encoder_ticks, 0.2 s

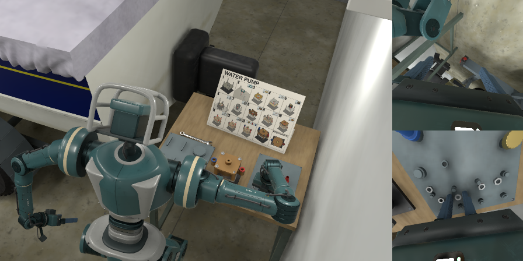R joints 71 95 -96 110 -97 66 27, 311 -480 822, 0 0 -100, -18 -98 0, 24. L joints 5 58 -119 64 -104 -66 -159, 82 390 557, 61 -46 -64, 18 87 -46, 110. Torso joints 379. Base. Camera -761 -391 2283, 67 15 -72, 27 -96 6
2851,3128,960,3300,940,2798,2356,24,2110,2706,690,2779,869,1298,233,110,379,0,0,2048

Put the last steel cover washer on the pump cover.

2851,3128,959,3301,940,2798,2357,27,2110,2705,690,2779,869,1298,234,110,379,0,0,2048
